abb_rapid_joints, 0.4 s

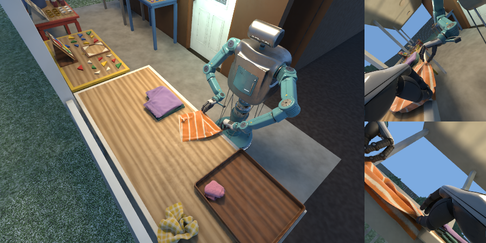R joints 31 28 -86 96 -72 -74 110, 467 -70 822, 83 8 -55, 55 5 84, 17, tips 15 31 124, 21 63 126, 4 63 125. L joints 99 42 -138 89 7 26 62, 470 159 833, 4 -24 -97, -17 95 -25, 0, tips 12 -42 125, 20 -41 122, 4 -52 127. Torso joints 310. Base. Camera 1286 649 1970, -40 -49 -77, -80 60 4
T_ROB_R: MoveAbsJ [31.2,27.5,-86.4,95.8,-72.4,-73.8,110.1], vmax, fine, tool0;
T_ROB_R: g_MoveTo 16.6;
T_ROB_R: Set_thumb [15.0,31.4,124.4];
T_ROB_R: Set_index [21.1,63.2,125.9];
T_ROB_R: Set_middle [3.8,62.8,125.2];
T_ROB_L: MoveAbsJ [99.2,41.8,-137.6,89.3,6.9,26.4,62.4], vmax, fine, tool0;
T_ROB_L: g_MoveTo 0.0;
T_ROB_L: Set_thumb [12.3,-41.5,124.6];
T_ROB_L: Set_index [19.9,-41.2,122.1];
T_ROB_L: Set_middle [4.4,-52.4,126.6];
Set_torso [309.6];
Set_base [0.0,0.0,0.0];

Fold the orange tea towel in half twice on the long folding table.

T_ROB_R: MoveAbsJ [33.5,29.0,-83.4,102.4,-59.9,-70.6,100.8], vmax, fine, tool0;
T_ROB_R: g_MoveTo 18.0;
T_ROB_R: Set_thumb [14.9,30.3,124.4];
T_ROB_R: Set_index [21.1,63.8,125.2];
T_ROB_R: Set_middle [3.8,63.6,125.3];
T_ROB_L: Set_thumb [18.9,-71.7,110.6];
T_ROB_L: Set_index [18.6,-29.9,116.1];
T_ROB_L: Set_middle [5.0,-39.6,120.2];
Set_base [0.1,0.0,0.0];
